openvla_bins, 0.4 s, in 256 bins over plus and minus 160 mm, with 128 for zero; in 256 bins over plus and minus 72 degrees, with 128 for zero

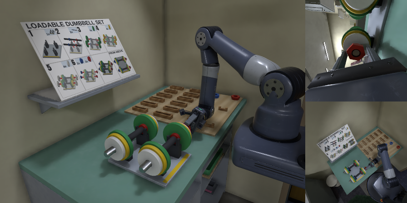R 132 114 873, -57 32 -76, -25 81 53, 61. Base. Camera 517, -3 -93 -37

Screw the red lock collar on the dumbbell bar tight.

128 128 128 128 128 128 17 128 128 128
